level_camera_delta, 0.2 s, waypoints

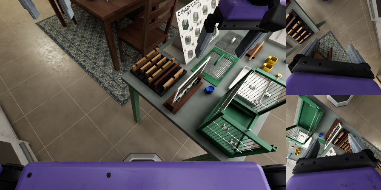R 193 235 261, 0 100 0, -100 0 0, 94. L -271 223 410, 0 100 0, -100 0 0, 94. Base. Head 0 60. Camera 634, 0 87 50, 100 0 0

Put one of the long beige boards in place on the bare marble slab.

R500500499500500500500 L500499499500500500500 B521499464
